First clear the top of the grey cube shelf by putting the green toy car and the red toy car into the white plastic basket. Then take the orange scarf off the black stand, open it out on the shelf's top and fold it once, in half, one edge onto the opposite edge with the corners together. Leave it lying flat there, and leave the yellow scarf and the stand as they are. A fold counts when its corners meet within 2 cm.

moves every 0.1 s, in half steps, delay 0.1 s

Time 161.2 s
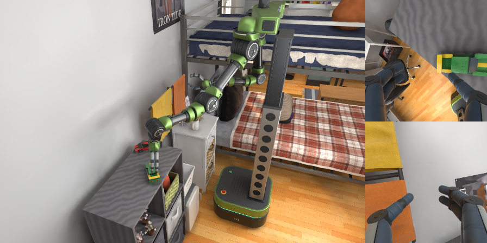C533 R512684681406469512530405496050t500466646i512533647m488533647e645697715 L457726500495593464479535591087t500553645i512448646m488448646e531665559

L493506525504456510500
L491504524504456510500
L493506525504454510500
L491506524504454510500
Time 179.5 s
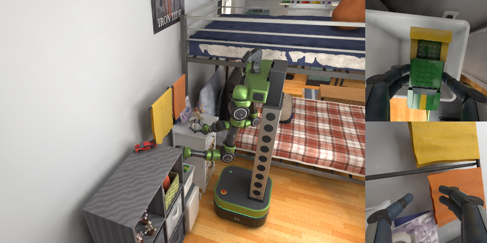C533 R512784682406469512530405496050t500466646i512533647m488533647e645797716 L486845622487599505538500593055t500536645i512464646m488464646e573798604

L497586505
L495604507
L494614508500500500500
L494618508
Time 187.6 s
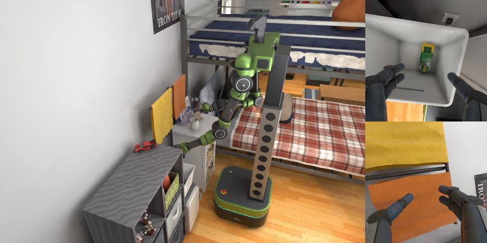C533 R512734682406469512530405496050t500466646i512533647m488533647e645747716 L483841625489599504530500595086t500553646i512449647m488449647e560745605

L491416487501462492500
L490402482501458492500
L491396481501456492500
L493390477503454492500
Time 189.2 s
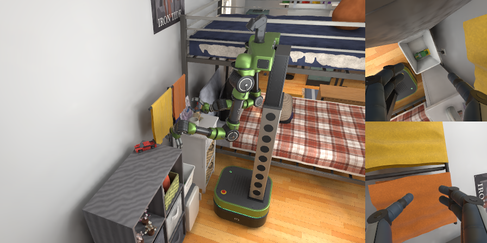C533 R512734682406469512530405496050t500466646i512533647m488533647e645747716 L478769603489598516434480572087t500553646i512449647m488448647e574748601

L476430460517460493500
L470434463516462488500
L467440465518462484500
L464444468520462483500
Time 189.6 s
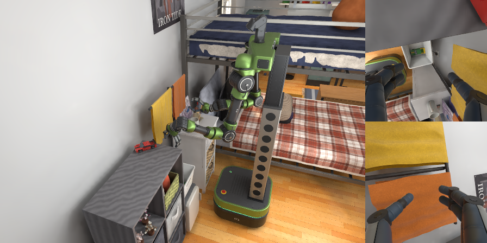C533 R512734682406469512530405496050t500466646i512533647m488533647e645747716 L473758597490596524418478553087t500553646i512449647m488448647e566746598

L459446469518464481500
L455446470515470481500
L447446470512478484500
L435444472509492486500
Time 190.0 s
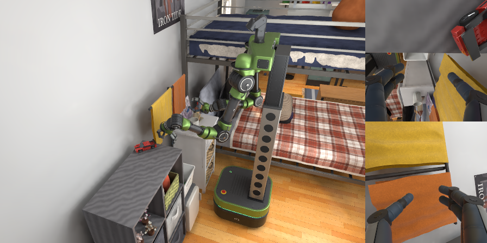C533 R512734682405469512530405496050t500466646i512533647m488533647e645747716 L465749592495594533407483534087t500553646i512449647m488448647e554742593

R501498502 L424442474505504490500
L411442477498518494500
L403444481492530499500
L406452484486536502500
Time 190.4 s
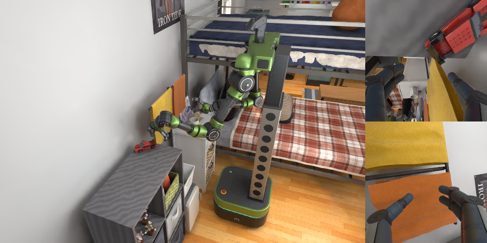C533 R512734682405469512530405496050t500466646i512533647m488533647e645747715 L450740587502594533409488541087t500553646i512449647m488448647e536732586

L417460488481538506500
L433470490478538506500
L447476494476538506500
L462482493474538504500
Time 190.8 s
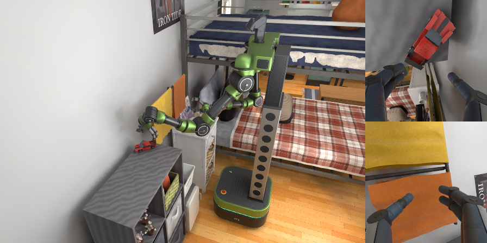C533 R512734682405469512530405496050t500466646i512533647m488533647e645747716 L437734585507598521422492562087t500553646i512449647m488448647e521719585

L473488494474538504500
L483492493474538504500
L489494491473538502500
L494494490474538501500
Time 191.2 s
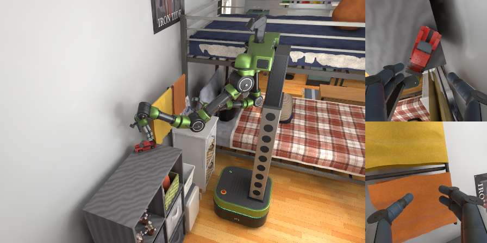C533 R512734682405469512530405496050t500466646i512533647m488533647e645747716 L433733583508600504438502578087t500553646i512449647m488448647e516714586

L498494491476538500500
L499494493479534500500
L501496492480530499500
L500498494486522499500
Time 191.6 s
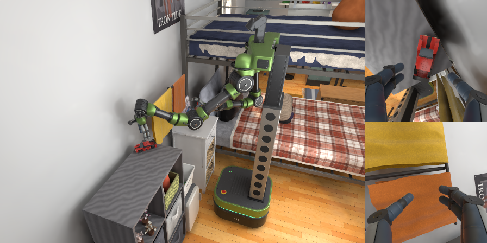C533 R512734682405469512530405496050t500466646i512533647m488533647e645747716 L432733581507599489455513589087t500553646i512449647m488448647e513711588

L502498496490516498500
L502496499494508500500
L503496500
hold
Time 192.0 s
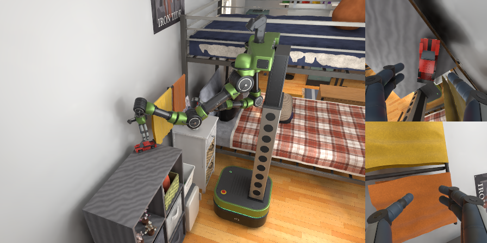C533 R512734682405469512530405496050t500466646i512533647m488533647e645747716 L432733580507599484462517591087t500553646i512449647m488448647e512710589

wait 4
L504498502
hold
hold
hold
L504504502t500496500i500504500m500504500
L506514500
L506528498
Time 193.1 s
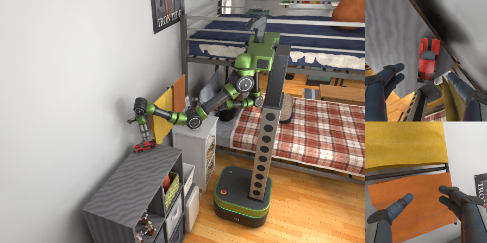C533 R512734682405469512530405496050t500466646i512533647m488533647e645747716 L432734580507598484462517591082t500550646i512451647m488451647e513711589

L506542498t500497500i500502500m500502500
L507554496t500488499i500509499m500509499
L507562496t500497500i500503500m500503500
L507560496t500502500i500499500m500499500
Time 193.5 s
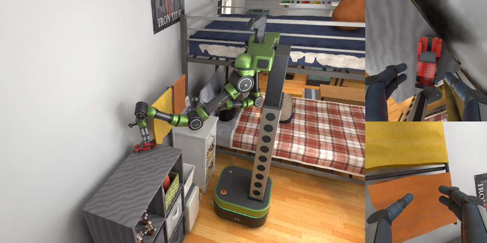C533 R512734682405469512530405496050t500466646i512533647m488533647e645747716 L433742579507598484462517591068t500542646i512457646m488457647e515714589

L507556496t500506500
L506544495
L505534496
L506522498
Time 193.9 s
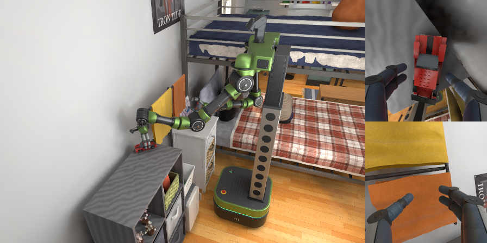C533 R512734682405469512530405496050t500466646i512533647m488533647e645747716 L433751578507598484462517591077t500548646i512454647m488453647e518717589

L504514499
hold
hold
Lt500496500i500504500m500504500
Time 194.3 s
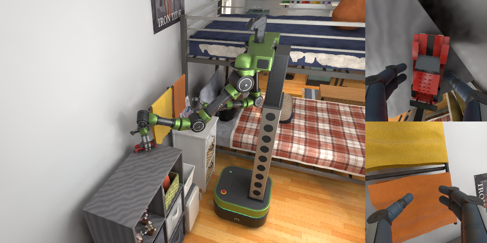C533 R512734682406469512530405496050t500466646i512533647m488533647e645747716 L433753578507599484462517591077t500548646i512454647m488453647e518717589

Lt500488500i500512500m500512500
hold
R503498500 Lt500488500i500512500m500512500
Lt500497500i500502500m500502500
Lt500487497i500508498m500508498
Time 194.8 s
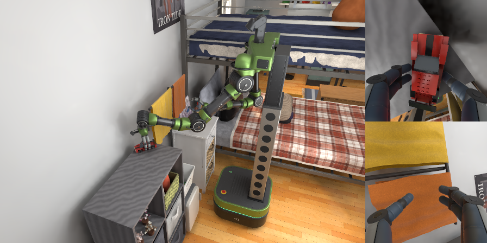C533 R512734682405469512530405496050t500466646i512533647m488533647e645747716 L433753578507599484462517591055t500537646i512465647m488465647e518717589

Lt500475493i500518496m500518496
Lt500467488i500525493m500525493
Lt500469489
Lt500467488i500529492m500529492
hold
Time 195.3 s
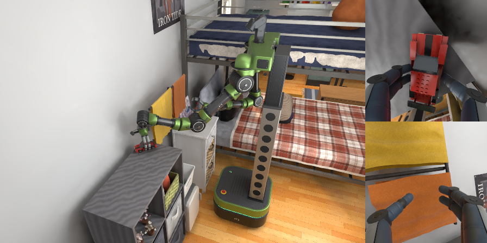C533 R512734682405469512530405496050t500466646i512533647m488533647e645747716 L433753578507598484462517591051t500534644i512465646m488465646e518717589

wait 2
L501490502
L504480502
L510468499500500503500
L519460497500502506500
L540456494499502511500
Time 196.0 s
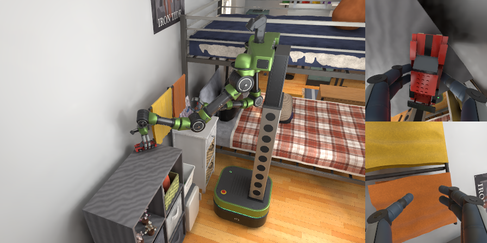C533 R512734682405469512530405496050t500466646i512533647m488533647e645747716 L434750578506599484462517591051t500534644i512465646m488465646e519718589

L560456493499504517500
L588466497497506524500
L607476507497508530500
L619494526494512529500
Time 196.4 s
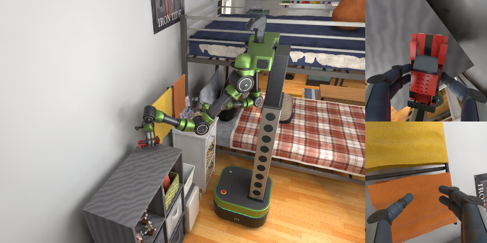C533 R512734682406469512530405496050t500466646i512533647m488533647e645747716 L444744577495598483462514592051t500534644i512465646m488465646e530729589

L622506545490518528500
L613524565487524522500
L601538582485528513500
L586556589483532505500
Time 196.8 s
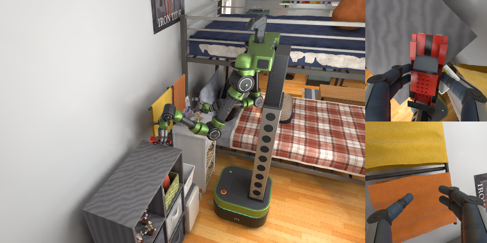C533 R512734682406469512530405496050t500466646i512533647m488533647e645747716 L463745585476595479471513595051t500534644i512465646m488465646e552742597

L574570590482536497500
L561586585484540490500
L550598578485542486500
L541610568485540483500
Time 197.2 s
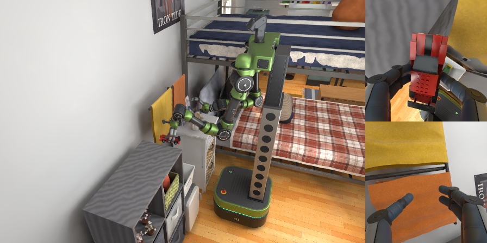C533 R512734682406469512530405496050t500466646i512533647m488533647e645747715 L475758599473593475491524597051t500534644i512465646m488465646e567747603

L534614560484538482500
L528606550485534483500
L523590541490530485500
L516568531494522490500
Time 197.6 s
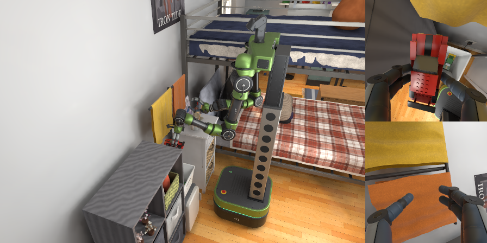C533 R512734682405469512530405496050t500466646i512533647m488533647e645747715 L481777609476593472516532593051t500534644i512465646m488465646e573748605

L513548521496514493500
L508526512
L504510505499504498500
hold
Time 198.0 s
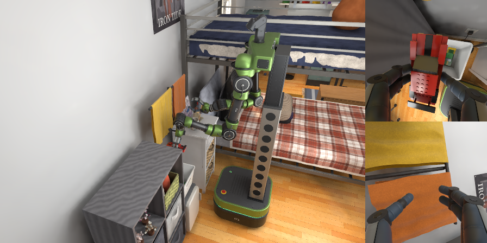C533 R512734682406469512530405496050t500466646i512533647m488533647e645747715 L482785613478593471525534591051t500534644i512465646m488465646e574748605

hold
L503498500
hold
R503504500 L503504500
R503514500e500516500 L503514500e498514501
R503528500e500530500 L503526500e497530500
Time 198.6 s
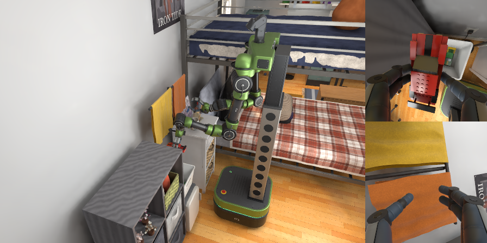C533 R512734682406469512530405496050t500466646i512533647m488533647e645747716 L482786613478593471525534591051t500534644i512465646m488465646e574748605

R503542500e499546498 L503540500e497546500
R502550499e500552500 L500550500e497552500
R502562499e500554500 L500560500e500554500
R502564499e500554500 L502564499e500554500
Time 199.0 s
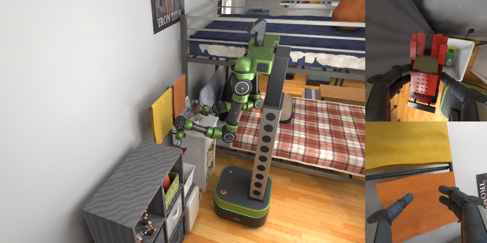C533 R512742682405469512530405496050t500466646i512533647m488533647e645755716 L482793613478593471525534591051t500534644i512465646m488465646e574756605

R503560500e500554500 L503560500e502554499
R503554500e500554500 L503554500e500554500
R503552500e500554500 L503552500e500554500
R501554502e500554500 L503552500e500554500
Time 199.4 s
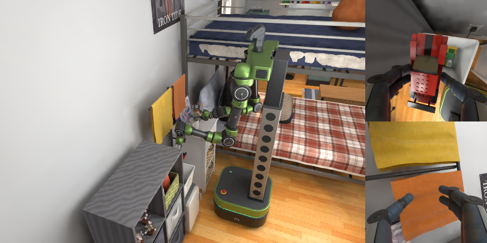C533 R512753682406469512530405496050t500466646i512533647m488533647e645765716 L482804613478593471525534591051t500534644i512465646m488465646e574766605

R501554502e500554500 L503552500e500554500
R501550502e500554500 L501550502e497554500
R503550500e500554500 L501550502e497554500
R503550500e500554500 L500550500e497554500
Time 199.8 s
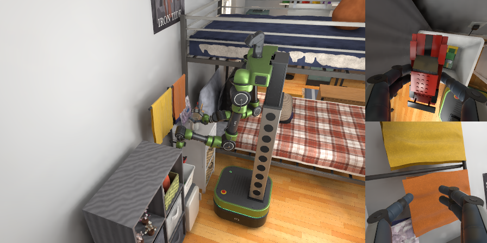C533 R512762682406469512530405496050t500466646i512533647m488533647e645774716 L483813613478593471525534591051t500534644i512465646m488465646e574775605

R503552500e500554500 L502550499e498554501
R503552500e500554500 L502550499e498554501
R503552500e500554500 L503552500e500554500
R502552499e500554500 L503552500t500468489i500530491e500554500
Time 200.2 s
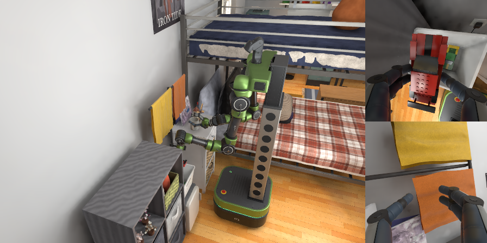C533 R512771682406469512530405496050t500466646i512533647m488533647e646783716 L482822613478593471525534591051t500534644i512465646m488465646e574784605

R502554499e500554500 L503552500e500554500
R502554499e500554500 L501552502e498554501
R501552502e500554500 L501550502e497554500
R501544502e499554498 L500544500e497554500
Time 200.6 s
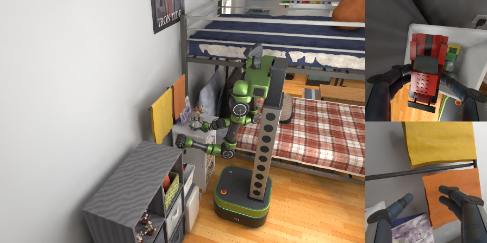C533 R512780682406469512530405496050t500466646i512533647m488533647e645792716 L483832613478593471525534591051t500534644i512465646m488465646e574794605

R501534502e499548498 L502534499e496548501
R503520500e499534498 L502520499e497532500
hold
hold
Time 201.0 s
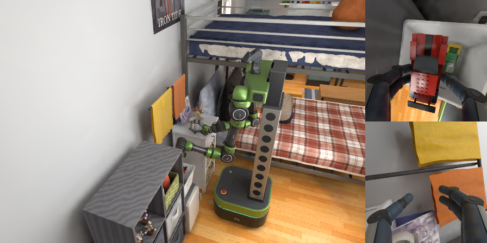C533 R512786682405469512530405496050t500466646i512533647m488533647e645799715 L483837613478593471525534591051t500534644i512465646m488465646e574800605

hold
L498500504500500497500
L495504507498502494500
L491514511496506490500
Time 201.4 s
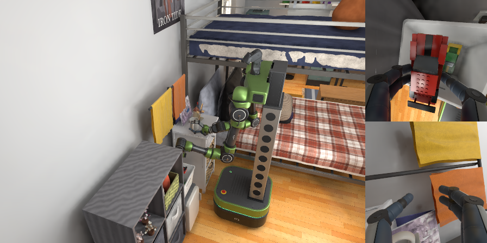C533 R512786682406469512530405496050t500466646i512533647m488533647e645799716 L482838613479593471526534590051t500534644i512465646m488465646e573800605

L488528511497508487500
L484550506498508486500
L483570499498508486500
L484594490498506489500
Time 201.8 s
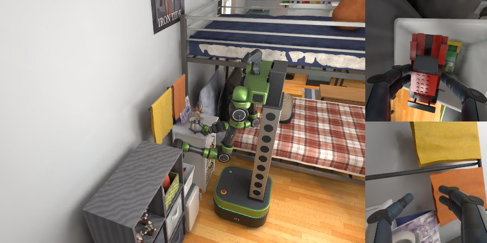C533 R512786682405469512530405496050t500466646i512533647m488533647e645799716 L480845614485594470533533588051t500534644i512465646m488465646e567799606

L485610483
L489620478
L492624475
L490622474
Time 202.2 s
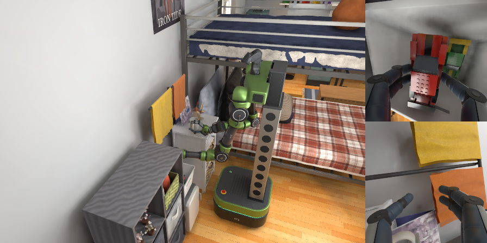C533 R512786682405469512530405496050t500466646i512533647m488533647e645799716 L477865611488594469535533588051t500534644i512465646m488465646e563798606

L493618474
L493606477
L493592480
L495572483
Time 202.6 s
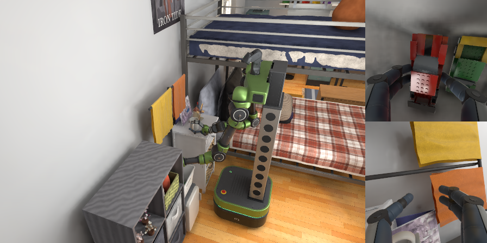C533 R512786682405469512530405496050t500466646i512533647m488533647e645799716 L476885607488594469535533588051t500534644i512465646m488465646e557796605

L497554487
L499536493
L499522496
hold
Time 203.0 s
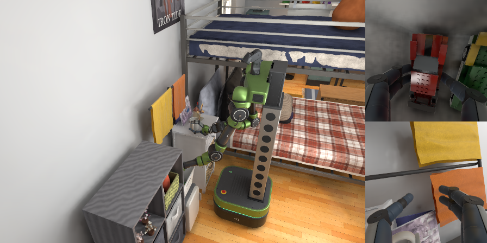C533 R512786682405469512530405496050t500466646i512533647m488533647e645799716 L475893605488594470535533588051t500534644i512465646m488465646e552794605

L500502500
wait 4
L500498500
hold
hold
hold
L502500499
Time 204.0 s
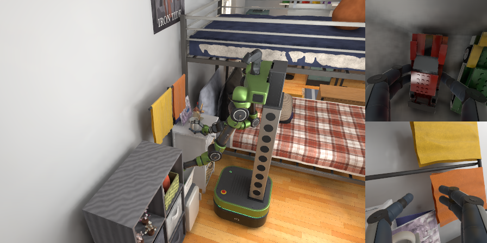C533 R512786682406469512530405496050t500466646i512533647m488533647e645799716 L475893605488594470535533588051t500534644i512465646m488465646e552794605

L502502499
L500504500
L500508500
L500510500
L500510500500502500500
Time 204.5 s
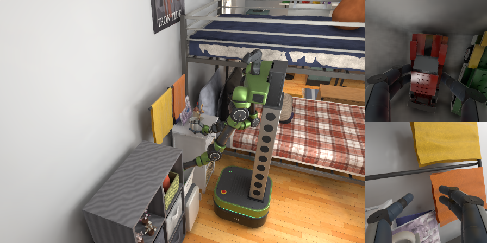C533 R512786682406469512530405496050t500466646i512533647m488533647e645799716 L475895605488594470535533588051t500534644i512465646m488465646e550793605

L501512502
L503496500500500500500t500468490m500530491
hold
hold
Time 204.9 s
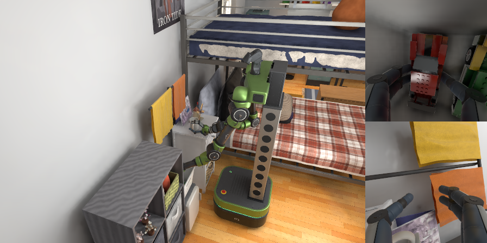C533 R512786682406469512530405496050t500466646i512533647m488533647e645799716 L475895605488595470536532588051t500534644i512465646m488465646e550793605

hold
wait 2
Lt500481496i500517497m500517497
Lt500498500i500502500m500502500
Lt500501500i500499500m500499500
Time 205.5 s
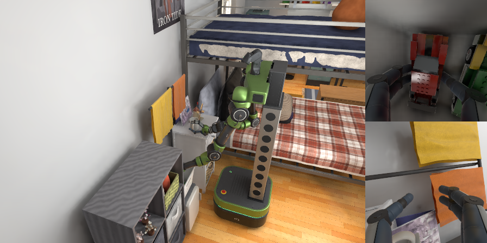C533 R512786682406469512530405496050t500466646i512533647m488533647e645799716 L475895605488595470535533588054t500536645i512465646m488465647e550793605

Lt500502500i500497500m500497500
Lt500503500i500497500m500497500
Lt500505500i500496500m500496500
Lt500506500i500496500m500496500
Lt500506501i500497500m500497500
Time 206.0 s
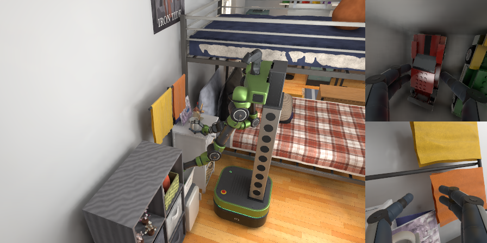C533 R512786682406469512530405496050t500466646i512533647m488533647e645799716 L475895605488595470535532588060t500538645i512461646m488461646e550793605

Lt500506501m500499500
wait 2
Lt500505500
hold
Lt500506500
hold
Lt500505501
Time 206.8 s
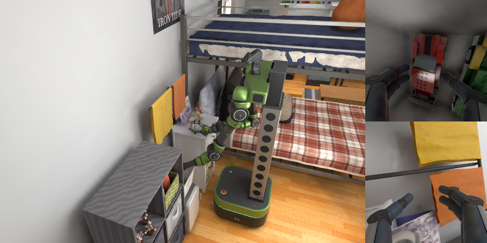C533 R512786682406469512530405496050t500466646i512533647m488533647e645799715 L475895605488595470535532588065t500542645i512459646m488459646e550793605

R503494500 L501498502t500505501
R503482500e500484500 L501486502e497482500
R502464499e500466500 L503468500e498464501
R500446500e499450498 L502448499e500450500
R503438500e499446498 L502436499t500497499e503448500
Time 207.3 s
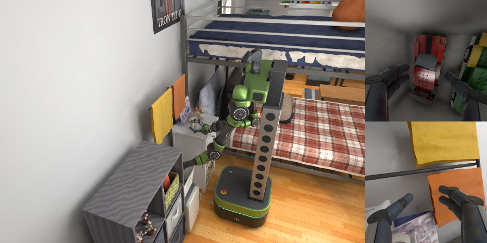C533 R512781682406469512530405496050t500466646i512533647m488533647e645794716 L475890605488595470536532588070t500546646i512459646m488459646e550789605

R503438500e499446498 L503436500t500496499e504448502
R503446500e500446500 L501444502e498446501
R501462502e500452500 L501462502e490448501
hold
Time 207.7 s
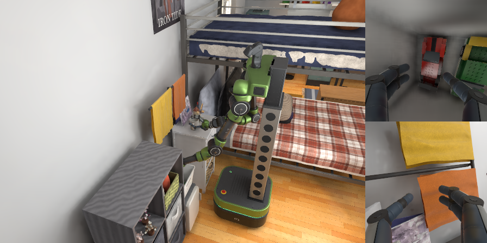C533 R512772682406469512530405496050t500466646i512533647m488533647e645785715 L475881605488595470535533588066t500543645i512459646m488459646e551780605

hold
hold
hold
hold
R493496501 L501486502t500492500i500508500m500508500
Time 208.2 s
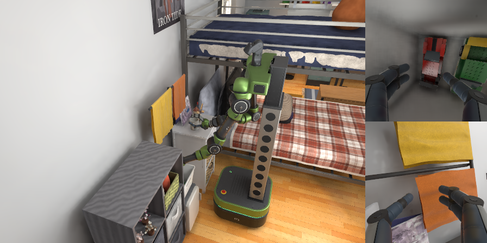C533 R512771682405469512530405496050t500466646i512533647m488533647e645784716 L475880605488595470535532588066t500543645i512459646m488459646e550778605

R483494505500500503500 L501472502t500497500i500502500m500502500
R464492508500500506500 L504450505t500486498i500511499m500511499
R451490511501500507500 L505432506t500495500i500505500m500505500
R440490513502500509500 L505410509t500496500i500505500m500505500
